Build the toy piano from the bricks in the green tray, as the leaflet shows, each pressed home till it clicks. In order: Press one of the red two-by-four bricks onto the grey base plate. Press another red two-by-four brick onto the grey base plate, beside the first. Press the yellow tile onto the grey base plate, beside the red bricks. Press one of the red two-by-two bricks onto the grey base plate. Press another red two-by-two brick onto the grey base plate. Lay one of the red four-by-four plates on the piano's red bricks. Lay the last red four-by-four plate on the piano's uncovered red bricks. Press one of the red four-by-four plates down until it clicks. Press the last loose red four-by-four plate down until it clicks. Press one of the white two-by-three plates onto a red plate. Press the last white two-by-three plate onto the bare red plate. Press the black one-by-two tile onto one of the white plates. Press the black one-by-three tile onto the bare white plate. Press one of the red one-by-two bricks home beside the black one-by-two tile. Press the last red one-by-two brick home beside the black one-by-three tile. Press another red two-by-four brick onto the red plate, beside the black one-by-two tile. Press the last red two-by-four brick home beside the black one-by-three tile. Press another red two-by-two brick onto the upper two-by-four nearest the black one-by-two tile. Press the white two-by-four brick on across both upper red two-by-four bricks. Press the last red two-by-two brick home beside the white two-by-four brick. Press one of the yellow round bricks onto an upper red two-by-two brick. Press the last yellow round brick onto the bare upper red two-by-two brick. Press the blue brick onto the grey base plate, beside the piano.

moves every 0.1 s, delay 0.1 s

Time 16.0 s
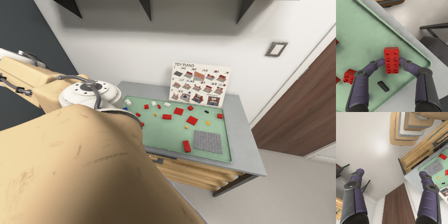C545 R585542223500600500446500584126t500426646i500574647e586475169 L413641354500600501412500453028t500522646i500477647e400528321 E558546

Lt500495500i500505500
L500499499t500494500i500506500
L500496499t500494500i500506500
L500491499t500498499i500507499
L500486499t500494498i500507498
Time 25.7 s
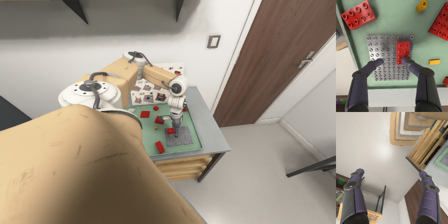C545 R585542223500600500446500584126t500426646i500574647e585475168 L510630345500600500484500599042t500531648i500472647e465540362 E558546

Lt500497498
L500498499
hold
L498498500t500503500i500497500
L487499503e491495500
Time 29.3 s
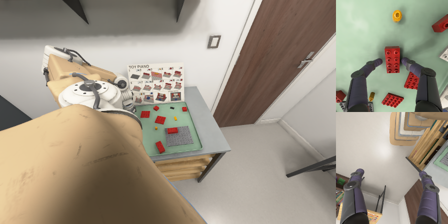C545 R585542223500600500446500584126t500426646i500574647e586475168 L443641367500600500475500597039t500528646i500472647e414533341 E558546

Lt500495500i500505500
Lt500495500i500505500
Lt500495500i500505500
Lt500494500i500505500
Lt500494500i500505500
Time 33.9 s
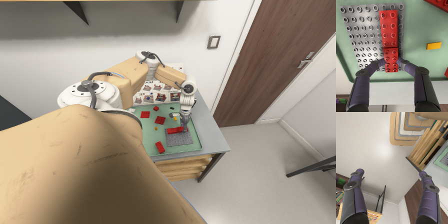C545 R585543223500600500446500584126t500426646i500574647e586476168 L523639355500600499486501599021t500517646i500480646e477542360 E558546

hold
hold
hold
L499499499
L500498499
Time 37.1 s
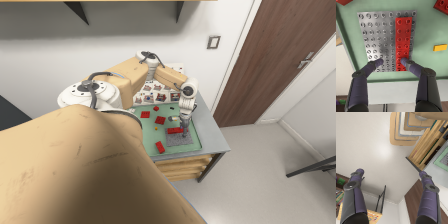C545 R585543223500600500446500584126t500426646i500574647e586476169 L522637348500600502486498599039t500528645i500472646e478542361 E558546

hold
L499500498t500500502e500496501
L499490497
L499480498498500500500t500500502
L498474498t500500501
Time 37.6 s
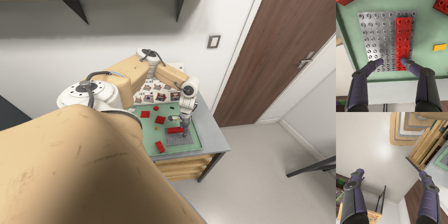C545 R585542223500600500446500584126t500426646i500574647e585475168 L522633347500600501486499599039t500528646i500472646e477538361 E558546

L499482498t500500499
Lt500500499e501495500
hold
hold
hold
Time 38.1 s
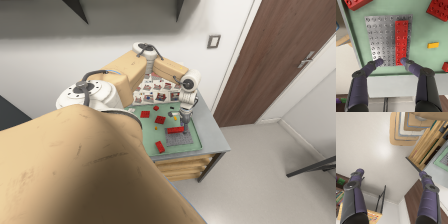C545 R585542223500600500446500584126t500426646i500574647e585475168 L522628347500600501486499599039t500528646i500472646e477535361 E558546

Lt500507502i500493502
Lt500519504i500479504
Lt500534503i500467503
Lt500536499i500461498
Lt500528496i500471496
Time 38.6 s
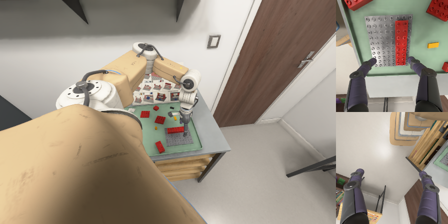C545 R585542223500600500446500584126t500426646i500574647e585475168 L522628347500600501486499599100t500559650i500442650e477536361 E558546

Lt500515496
Lt500507498
hold
Lt500501500
L499499500t500493500i500507500
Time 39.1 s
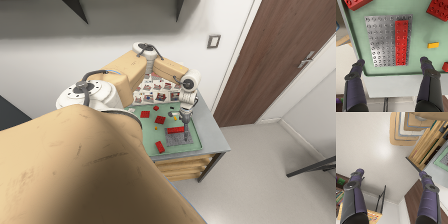C545 R585542223500600500446500584126t500426646i500574647e585475168 L522628347500600501486499599126t500575646i500426647e477536361 E558546

L497500507500499500500t500487500i500512500
L495501515i500511500
L493503521500499500500t500491499i500510499
L491504525500498500500t500494500i500511500
L491505527500497500500t500494500i500511500
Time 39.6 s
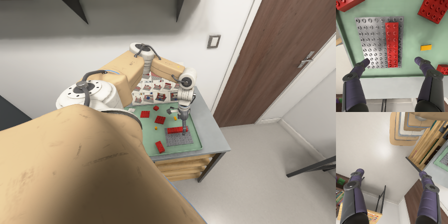C545 R585542223500600500446500584126t500426646i500574647e585475168 L519629356499600500483500599101t500560646i500442647e472536362 E558546

L492506528t500494500i500512500
L492507527501498499500t500493500i500511498
L491508526501498499500t500493500i500511494
L491508527501498500500t500493500i500512488
L492509526501497500500t500492499i500513486e505502500
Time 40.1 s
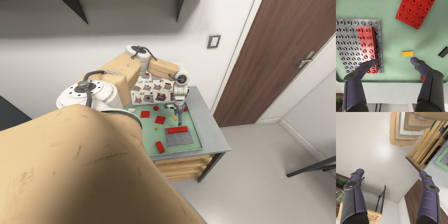C545 R585542223500600500446500584126t500426646i500574647e585475168 L515634372500600500480500598072t500550646i500461641e469538362 E558546

L494508519t500492496i500511489
L496506513500498499500t500492492i500504494
L497505508t500491490i500503498
L498503503501499500500t500488488i500503500
L499501500t500490491i500503500
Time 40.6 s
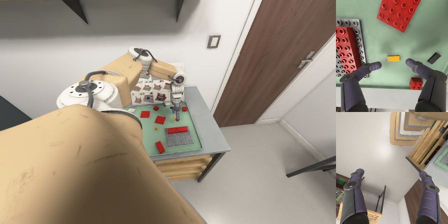C545 R585542223500600500446500584126t500426646i500574647e585475168 L512639379500600500476500597044t500533634i500472631e470540361 E558546

Lt500493497i500501500
L500498499t500500503i500508497
Lt500505503i500501500
Lt500501497
L500499498t500498496i500497501
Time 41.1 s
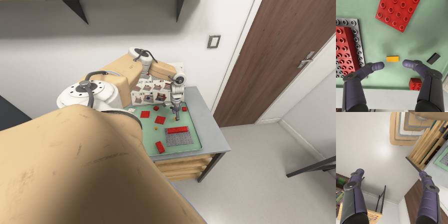C545 R585542223500600500446500584126t500426646i500574647e585475168 L512639379500600500476500597040t500532632i500475630e470540361 E558546

L500501498
L500504499t500498499
L500507499t500498500
L499509498
L499510499
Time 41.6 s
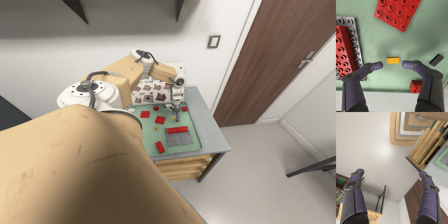C545 R585542223500600500446500584126t500426646i500574647e585475168 L513643379500600500476500597038t500528630i500473630e472542361 E558546

L499510499
L500506498
L500503498
hold
hold
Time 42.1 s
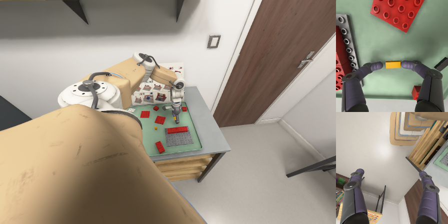C545 R585542223500600500446500584126t500426646i500574647e585475168 L513647379500600500476500597038t500528630i500473630e473544361 E558546

Lt500498500i500502501
L499498499t500495500i500504501
hold
L499498499t500496500i500505500
Lt500497500i500505500
hold
Lt500498500
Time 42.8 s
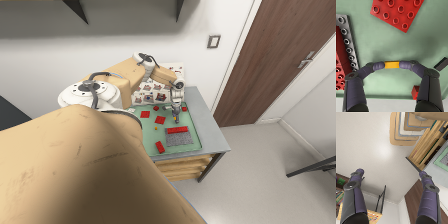C545 R585542223500600500446500584126t500426646i500574647e585475168 L512646379500600500476500597027t500522630i500479631e473544361 E558546

Lt500500499i500503499
Lt500501499i500501499
Lt500500499i500504499
hold
hold
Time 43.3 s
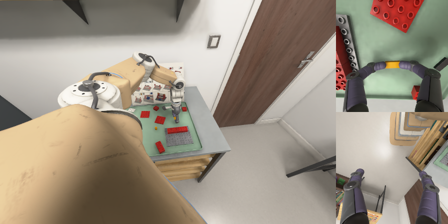C545 R585542223500600500446500584126t500426646i500574647e585475168 L512646380500600500476500597025t500523630i500481630e473544361 E558546

L499494498t500498500
L499489498
L500482499i500503499
L500477499499500500500
L500484499
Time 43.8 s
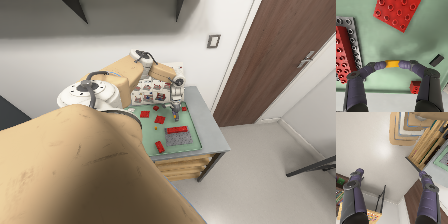C545 R585542223500600500446500584126t500426646i500574647e585475168 L512640379500600500476500597025t500523630i500481631e470540361 E558546

L500494498i500503499
Li500502499
hold
L499496498500499500500
R499499498 L500486495500492500500
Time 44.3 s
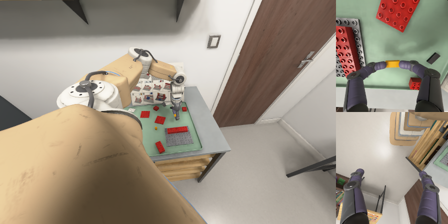C545 R585542223500600500446500584126t500426646i500574647e585475168 L512638379500600499474501597025t500523630i500481631e470540361 E558546

L501474490501483500500
L502466480501475500500
L502464469500470500500e493486502
L504469459499468500500e497484501
Re499500502 L504479454499468500500e505484500
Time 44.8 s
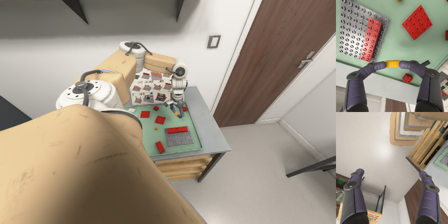C545 R585542223500600500446500584126t500426646i500574647e585475168 L514623367501600501434500576025t500523630i500481631e465533362 E558546

L504495452499468501500e512493501
L504511453499467501500e517504498
L503528463499467500500
L502538475499467500500
L501535486499467500500
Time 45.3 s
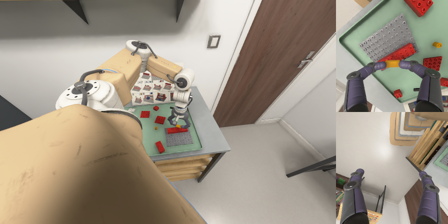C545 R585542223500600500446500584126t500426646i500574647e585475168 L516632347499600501403499525025t500522630i500481631e473537362 E558546

L500528493500468499500
L500518497500476499500
L499510498500485499500
L500503498500493499500
hold
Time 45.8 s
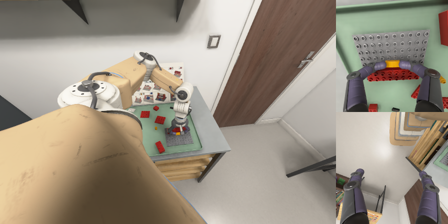C545 R585542223500600500446500584126t500426646i500574647e585475168 L516641345500600500401500486025t500522630i500481631e474543361 E558546

L499499499
hold
hold
L499499501
L499500504501500501500
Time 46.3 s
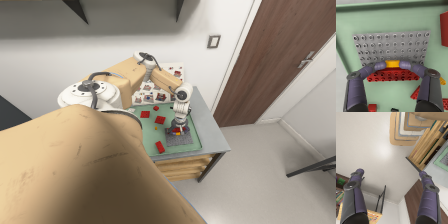C545 R585542223500600500446500584126t500426646i500574647e585475168 L516642346500600500401500486025t500522630i500481631e474543361 E558546

hold
L500500500
L500501499
L500501499
L500500499
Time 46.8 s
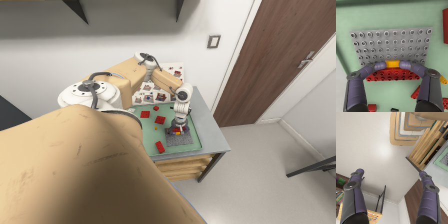C545 R585542223500600500446500584126t500426646i500574647e585475168 L516643347499600501401499486023t500522630i500482630e475544361 E558546

L499500499
hold
L500499499
hold
hold
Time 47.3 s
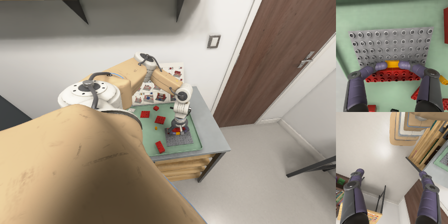C545 R585542223500600500446500584126t500426646i500574647e585475168 L516643347499600501401499486022t500521630i500483630e475544361 E558546

Li500499501
L500498499t500502500i500496501
Lt500505501i500492501
Lt500505500i500491500
Lt500504500i500493500
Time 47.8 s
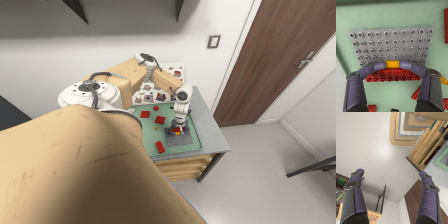C545 R585542223500600500446500584126t500426646i500574647e585475168 L516643347499600501401499486032t500525630i500477631e475544361 E558546

hold
hold
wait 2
L500497498
hold
L499496499
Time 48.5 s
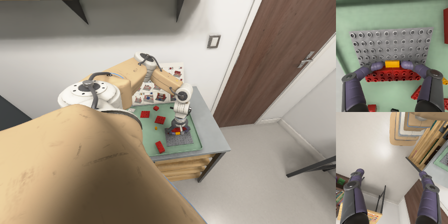C545 R585542223500600500446500584126t500426646i500574647e585475168 L516643347499600501401499486037t500527630i500473630e475544361 E558546

L499495499
L501494498499500499500
L501495497
hold
hold
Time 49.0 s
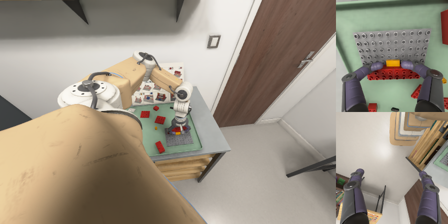C545 R585542223500600500446500584126t500426646i500574647e585475168 L517641346500600500401500486037t500527630i500473630e474543361 E558546

hold
L499497499t500493500i500505500
hold
hold
L499499499i500505500
Li500505500
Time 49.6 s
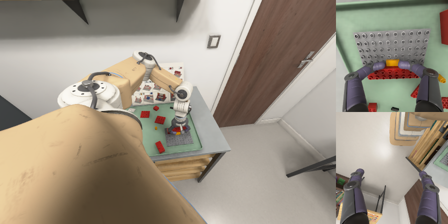C545 R585542223500600500446500584126t500426646i500574647e585475168 L516641346500600500401500486025t500520630i500478630e474543361 E558546

L499500499t500499500i500505500
Lt500498500i500505500
L500500499t500497500i500505500
L500500499t500496500i500505500
L499500499t500496500i500505500
